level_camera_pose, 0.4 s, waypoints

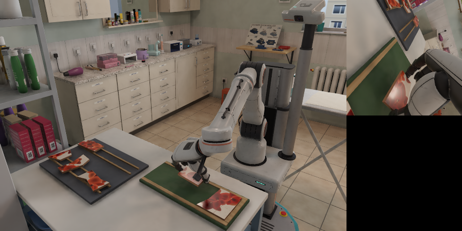R 60 618 829, 23 91 35, -81 -2 59, 63, tips 21 9 178, 21 123 179, 9 64 89, -14 61 79, -31 59 72. Base. Camera 686, -1 41 91, 100 2 0
R515654457523591535419498559063t500500500i500500500m500500500r500500500l500500500 B500500500

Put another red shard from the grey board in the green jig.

R520659454529590533427499568047t501522499i501479499l501500500
